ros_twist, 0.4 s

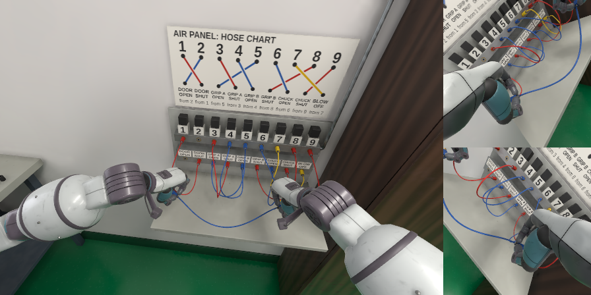R 734 -103 138, 18 -4 -98, 73 68 11, 0, tips 25 44 133, 27 71 136, 9 55 79. L 608 233 118, 17 11 -98, -98 13 -15, 0, tips 24 -45 133, 27 -72 136, 8 -56 79. Base. Camera 276 -102 708, 70 35 -63, 48 -88 4

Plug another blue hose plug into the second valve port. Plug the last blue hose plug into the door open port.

right_twist: {linear: {x: -0.027, y: 0.185, z: 0.067}, angular: {x: 0.14, y: -0.05, z: 0.71}}
right_gripper: {position: 0.000}
right_thumb: {thumb_x: 0.000, thumb_y: 0.000, thumb_z: 0.000}
right_index: {index_x: 0.000, index_y: 0.000, index_z: 0.000}
right_middle: {middle_x: 0.000, middle_y: 0.000, middle_z: 0.000}
left_twist: {linear: {x: 0.004, y: 0.056, z: 0.011}, angular: {x: -0.19, y: -0.27, z: -0.58}}
left_gripper: {position: 0.000}
left_thumb: {thumb_x: 0.000, thumb_y: 0.000, thumb_z: 0.000}
left_index: {index_x: 0.000, index_y: 0.000, index_z: 0.000}
left_middle: {middle_x: 0.000, middle_y: 0.000, middle_z: 0.000}
cmd_vel: {linear: {x: 0.000, y: 0.000}, angular: {z: 0.000}}
